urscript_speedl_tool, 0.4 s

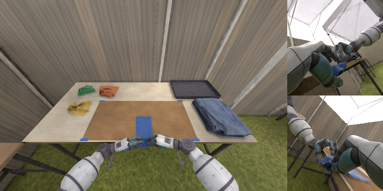R 47 730 290, -67 71 21, -68 -70 22, 0, tips 20 45 154, 27 64 155, 5 63 154. L -38 752 291, 87 43 24, -41 91 -11, 73, tips 21 -11 153, 30 -104 155, 6 -104 154. Base. Head 0 42. Camera 1549, 0 67 74, 100 0 0

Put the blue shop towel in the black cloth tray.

speedl(in_tool([0.000, 0.000, 0.000, 0.00, 0.00, 0.00]), a=5) # right
rq_move(255) # right
set_thumb([0.000, 0.000, 0.000]) # right
set_index([0.000, 0.000, 0.000]) # right
set_middle([0.000, 0.000, 0.000]) # right
speedl(in_tool([0.009, -0.027, 0.025, 0.00, 0.00, 0.00]), a=5) # left
rq_move(98) # left
set_thumb([0.000, 0.000, 0.000]) # left
set_index([0.000, 0.000, 0.000]) # left
set_middle([0.000, 0.000, 0.000]) # left
set_base([0.000, 0.000, 0.000])
set_head([0.00, 0.00])
